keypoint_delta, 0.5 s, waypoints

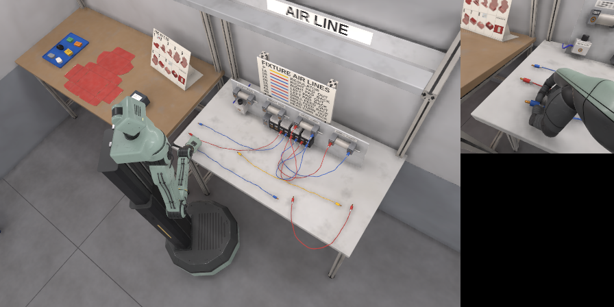R -555 1915 1192, -36 90 26, 59 0 81, 1, tips 23 41 128, 25 68 130, 8 54 76, -13 51 68. Base. Camera 1925, -13 86 50, 99 15 0

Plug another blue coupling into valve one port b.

R501488501501501503495501496t501505498i500495498m500500499r500500500 B500500500
